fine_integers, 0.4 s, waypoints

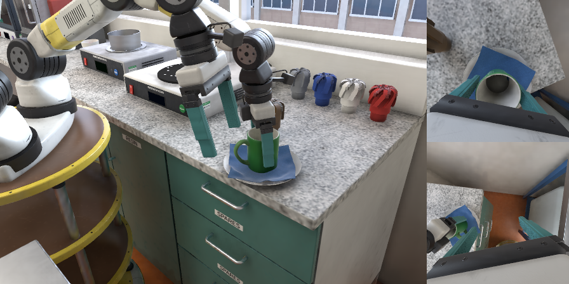R 623 -294 198, 22 -10 -97, -41 -91 0, 110. L 726 -116 53, 10 1 -99, 13 -99 0, 95. Camera 617 -862 499, -2 87 -49, 100 0 -4
62269,-29401,19765,30040,-6419,3697,10994,72649,-11609,5299,-31233,-2014,-1643,9510

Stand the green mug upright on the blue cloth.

62274,-29401,19764,30031,-6424,3696,10994,72664,-11637,6406,-31234,-2013,-1624,10998
